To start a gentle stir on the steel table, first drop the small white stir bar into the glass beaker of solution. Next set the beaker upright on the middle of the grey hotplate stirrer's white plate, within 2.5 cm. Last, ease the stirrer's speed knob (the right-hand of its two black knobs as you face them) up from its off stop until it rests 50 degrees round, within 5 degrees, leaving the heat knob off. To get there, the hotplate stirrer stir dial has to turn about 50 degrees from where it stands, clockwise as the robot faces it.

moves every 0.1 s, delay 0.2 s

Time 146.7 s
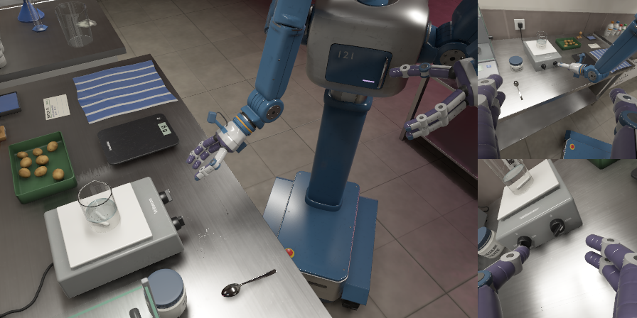C544 R476679425428554457475537589069t500457645i512543647m488543646e537569470 L577605397411544510505488599126t500575645i512426647m488426647e658552468

hold
hold
hold
hold
hold
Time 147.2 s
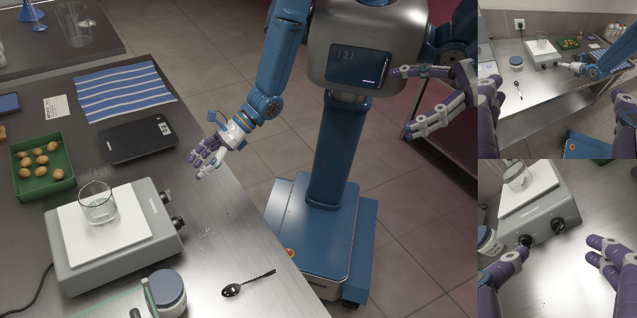C544 R476679425429556458476537590069t500456645i512543647m488543646e537568471 L577606397411544510505488599126t500575645i512426647m488426647e658552468

hold
hold
hold
hold
hold
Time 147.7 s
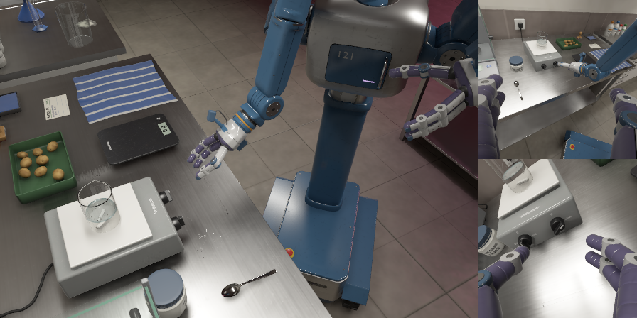C544 R476679425429556458476537590069t500456645i512543647m488543646e537568471 L577606397411544510505488599126t500575645i512426647m488426647e658552468

hold
hold
hold
hold
hold
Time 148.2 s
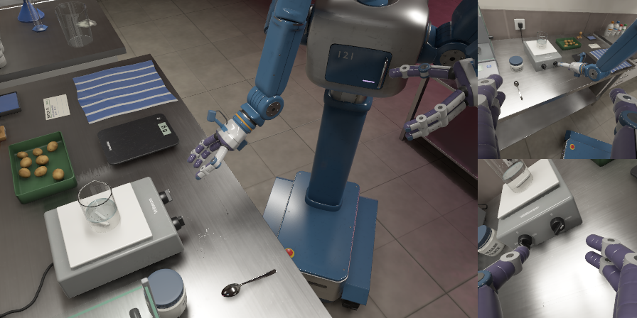C544 R476679425429556458476537590069t500456645i512543647m488543646e537568471 L577606397411544510505488599126t500575645i512426647m488426647e658552468

hold
hold
hold
hold
hold
